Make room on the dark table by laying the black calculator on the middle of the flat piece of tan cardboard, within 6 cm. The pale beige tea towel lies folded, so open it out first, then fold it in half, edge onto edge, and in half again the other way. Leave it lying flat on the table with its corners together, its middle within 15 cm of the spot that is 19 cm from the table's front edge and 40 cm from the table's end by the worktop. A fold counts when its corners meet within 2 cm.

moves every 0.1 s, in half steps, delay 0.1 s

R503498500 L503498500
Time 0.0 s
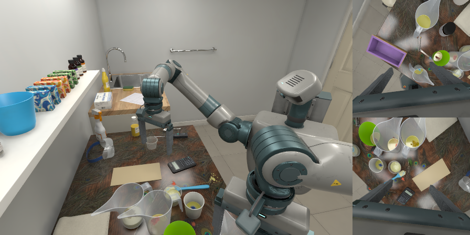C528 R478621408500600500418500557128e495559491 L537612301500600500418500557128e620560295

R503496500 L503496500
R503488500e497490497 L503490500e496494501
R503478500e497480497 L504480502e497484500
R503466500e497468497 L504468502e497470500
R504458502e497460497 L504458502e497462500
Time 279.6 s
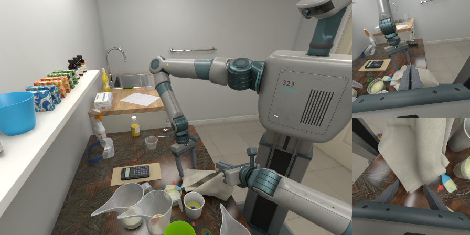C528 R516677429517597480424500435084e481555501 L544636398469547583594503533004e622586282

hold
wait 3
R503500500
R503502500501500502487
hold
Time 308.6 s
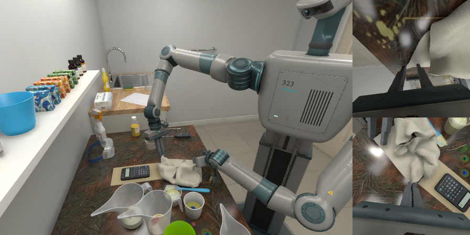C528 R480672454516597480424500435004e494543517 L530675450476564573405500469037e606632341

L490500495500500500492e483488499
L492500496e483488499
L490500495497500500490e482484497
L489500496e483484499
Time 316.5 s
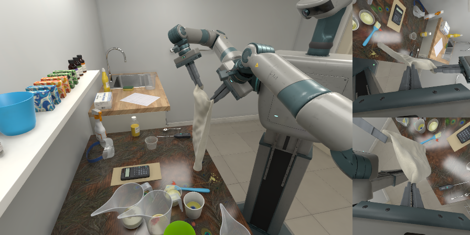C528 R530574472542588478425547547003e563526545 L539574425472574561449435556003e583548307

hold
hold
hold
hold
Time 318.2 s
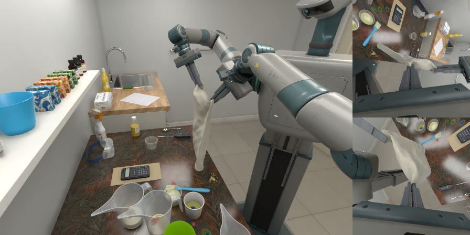C528 R530574472542588478425547547003e563526545 L539574425472574561449435556003e583548307

R531558518496500493500e504618517 L565530516514506498500
R530560520496500493500e503630513 L567532517514508498500
R521562516498500494500 L553538516513508497500
R509562514e494606500 L533542511512506498500
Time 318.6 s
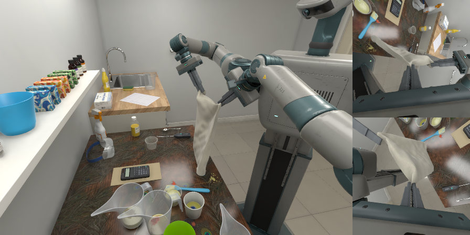C528 R534583475545586476427551546004e564543547 L547578427474570566450432553003e585556304

R491560508e489568499 L505550506
R474558501501498502500e480526498 L481552503
R457556499505500506500e479468500 L459554498496500501500
R448554497506500510500e473438499 L448552494493498501500
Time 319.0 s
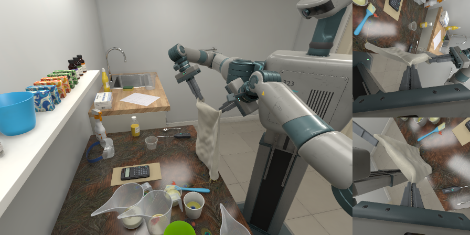C528 R533594476546585476428552545004e563556547 L549586429476567571451429551003e587566303

R438552495507500515500e463436497 L440550491490498503500
R432548494507500515500 L436550489490498503500
R431550493507500515500 L433552489490498503500
R430552491507500515500 L432554487491496502500
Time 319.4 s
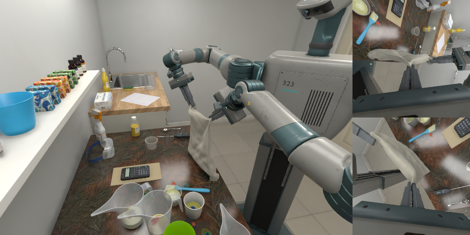C528 R521604475541589479425546547004e557546547 L538597427475570567451431554003e586569306

R433556491507500515500 L433556489
R433560491506500516500e448524491 L436560489498498501500
R435562492507500515500e448524491 L437562488
R436564489507500515500e447524487 L436564486501500502500e499526511
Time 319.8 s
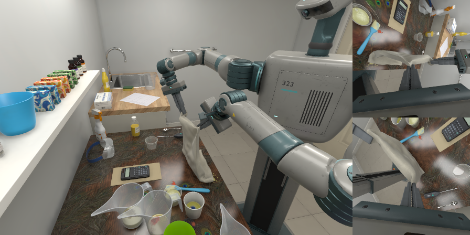C528 R511613473535592482422539548004e547548545 L527606426475572565451433555003e584573309

R436564489507500515500e446520485 L436566486501500502500e498538520
R434564490507500515500e449518486 L436566486501500502500
R435564492507500515500e450518484 L437566488503500500500
R435564492507500515500 L437566488
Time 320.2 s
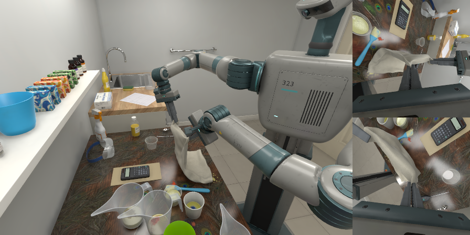C528 R498626471527595486419531550004e538552543 L514619424475571566451432555003e584580312

R437564490507500515500 L436566486503498500500
R441562492506500513500 L440564488
R458542494505502512500 L458544491
hold
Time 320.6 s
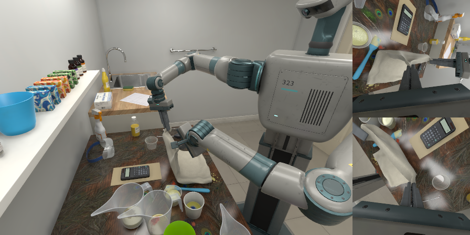C528 R487638469521597490417523551004e528554540 L503631422476569568451431553003e583588318

R496502501
R503496503501500502500
L503496497
R501498502
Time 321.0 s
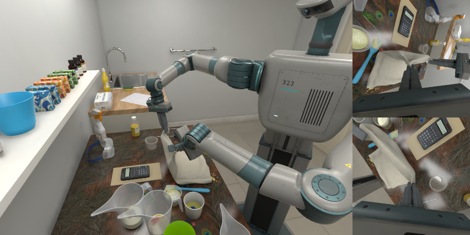C528 R485639469519598490417521551004e527554539 L502632422475569567451431553003e583589320

hold
hold
hold
L504496499
hold
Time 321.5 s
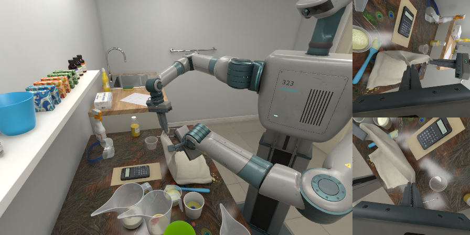C528 R485639469519598490417521551004e526554539 L501633421475570567451431553003e583589320

hold
R483516499501500502500e484512493 L489514491497500500500
R468534496503500503500 L477532485496500501500
R455548493502500506500 L470546480494498502500
R458550494 L475548479493498501500
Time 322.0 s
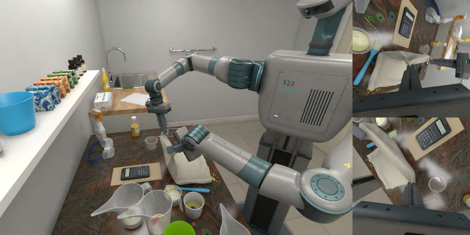C528 R483642469518598491417521551004e524556538 L500635420475570567451431554003e582590321

R483546496502500506490 L496544480487496500500
R513538497e495510497 L521538482482496500500
R543532501 L547536484479496500500
R559528502 L562536487476496499500
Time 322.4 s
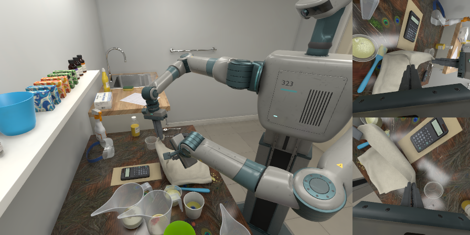C528 R478650467516598491416518551003e520557535 L497643418474574562451434557003e582592323

R561530504 L563542488477496498490e503484482
R555536503503500500500 L556548489479498497500e499488490
R546542505 L546556490483498496500
R541548505 L540560492485498494500
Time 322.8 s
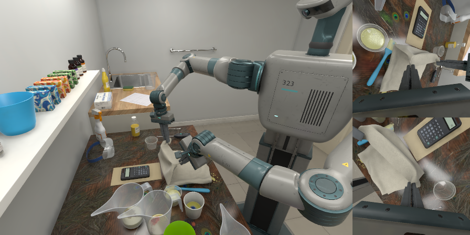C528 R487655466515598491416518551004e523558537 L506649417473580554450441563003e583590319

R536548506e497510497 L538564492485498494500
R535550504e499516498 L538564492485498494500
R535548504e497516497 L536564493485498497500
R535546504501500502513e496514495 L533562493485498497514
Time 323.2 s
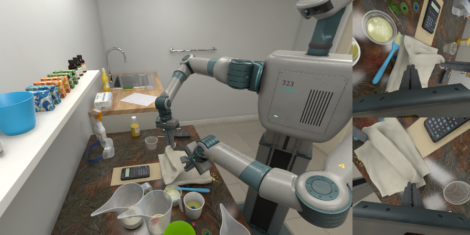C528 R494664466516598491416518551003e524560537 L513661417476585546448448568003e584593321

R525532505e497510497 L525542492
Re497508497
L506504500
R503498500500500500517 L503500500500500500517
